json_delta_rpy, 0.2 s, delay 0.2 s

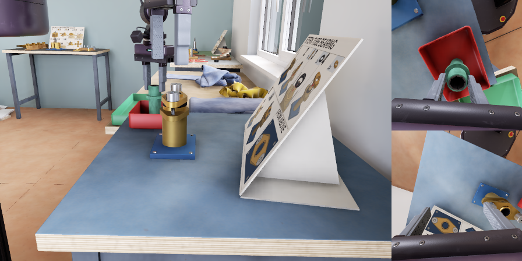R 436 -163 231, 0 0 -100, -42 91 0, 100. L 368 221 107, 0 0 -100, -87 49 0, 41. Base. Camera 474 -697 273, 2 95 -31, 100 -1 2

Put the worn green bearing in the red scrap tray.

{"left": {"position": {"x": 0.3, "y": 0.0, "z": 3.2}, "grip": 0.47}}
